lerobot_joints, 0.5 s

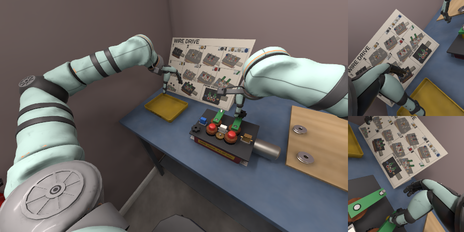R joints 106 31 -67 92 92 -102 104, 558 69 116, 1 0 -100, 98 21 1, 61, tips 17 2 104, 20 75 105, 5 76 105. L joints 83 96 -56 107 111 -72 44, 553 345 142, 0 -1 -100, -97 22 0, 81, tips 13 10 103, 20 -89 104, 5 -90 105. Torso joints 160. Base. Camera 190 54 415, 54 47 -70, 55 -83 -13
{"right_j1.pos": 106.4, "right_j2.pos": 30.6, "right_j3.pos": -67.4, "right_j4.pos": 91.8, "right_j5.pos": 92.2, "right_j6.pos": -102.1, "right_j7.pos": 103.6, "right_grip.pos": 75, "right_thumb_x.pos": 17.5, "right_thumb_y.pos": 2.4, "right_thumb_z.pos": 104.5, "right_index_x.pos": 20.3, "right_index_y.pos": 75.4, "right_index_z.pos": 105.4, "right_middle_x.pos": 5.1, "right_middle_y.pos": 75.7, "right_middle_z.pos": 104.9, "left_j1.pos": 82.7, "left_j2.pos": 95.8, "left_j3.pos": -55.7, "left_j4.pos": 107.0, "left_j5.pos": 110.7, "left_j6.pos": -72.1, "left_j7.pos": 43.8, "left_grip.pos": 100, "left_thumb_x.pos": 12.7, "left_thumb_y.pos": 10.4, "left_thumb_z.pos": 103.3, "left_index_x.pos": 19.8, "left_index_y.pos": -89.0, "left_index_z.pos": 104.3, "left_middle_x.pos": 5.4, "left_middle_y.pos": -89.5, "left_middle_z.pos": 105.2, "t1.pos": 160.1, "forward.pos": 0.0, "left.pos": 0.0, "turn_left.pos": 0.0}

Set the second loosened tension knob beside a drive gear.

{"right_j1.pos": 106.5, "right_j2.pos": 33.9, "right_j3.pos": -68.1, "right_j4.pos": 98.8, "right_j5.pos": 94.3, "right_j6.pos": -104.0, "right_j7.pos": 108.3, "right_grip.pos": 75, "right_thumb_x.pos": 12.3, "right_thumb_y.pos": 2.9, "right_thumb_z.pos": 104.6, "right_index_x.pos": 20.3, "right_index_y.pos": 75.4, "right_index_z.pos": 105.2, "right_middle_x.pos": 5.0, "right_middle_y.pos": 75.1, "right_middle_z.pos": 104.8, "left_j1.pos": 82.6, "left_j2.pos": 95.7, "left_j3.pos": -55.7, "left_j4.pos": 106.8, "left_j5.pos": 110.7, "left_j6.pos": -72.1, "left_j7.pos": 43.6, "left_grip.pos": 100, "left_thumb_x.pos": 12.7, "left_thumb_y.pos": 10.4, "left_thumb_z.pos": 103.3, "left_index_x.pos": 19.8, "left_index_y.pos": -89.1, "left_index_z.pos": 104.2, "left_middle_x.pos": 5.4, "left_middle_y.pos": -89.6, "left_middle_z.pos": 105.2, "t1.pos": 160.1, "forward.pos": -0.1, "left.pos": -0.3, "turn_left.pos": 0.0}
